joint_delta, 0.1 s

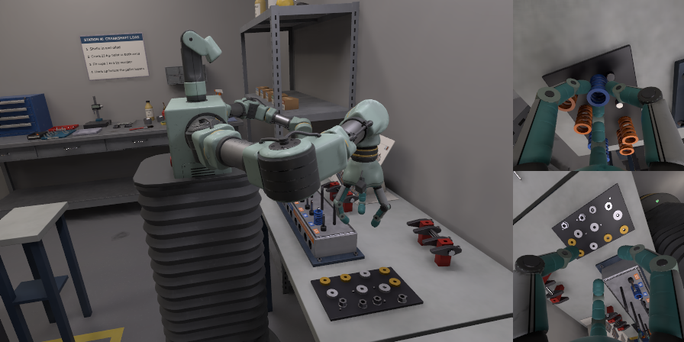R joints 102 75 -93 118 -123 118 64, 390 -394 235, 0 0 -100, -50 87 0, 59, tips 0 -38 146, 32 19 146, -32 19 146. L joints 82 58 -103 90 -119 84 -70, 497 391 48, 0 0 -100, 18 -98 0, 23, tips 0 19 146, 18 -10 146, -17 -10 146. Torso joints 453. Base. Camera 34 -1056 625, 15 93 -34, 98 -18 -6

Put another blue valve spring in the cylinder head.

R500500500501500500500501t500500500i500500500m501500500 L528508500518500531499485t500485493i481511489m519511489 B500500500
